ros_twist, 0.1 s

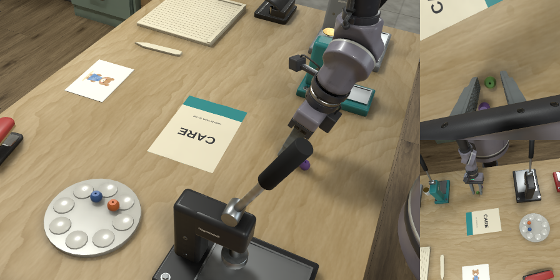R 340 230 18, 21 16 -97, 60 -80 0, 40. Camera -227 631 655, 68 -26 -68, -33 -94 4

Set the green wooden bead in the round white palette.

twist: {linear: {x: 0.000, y: 0.000, z: 0.000}, angular: {x: 0.00, y: 0.00, z: 0.00}}
gripper: {position: 0.000}
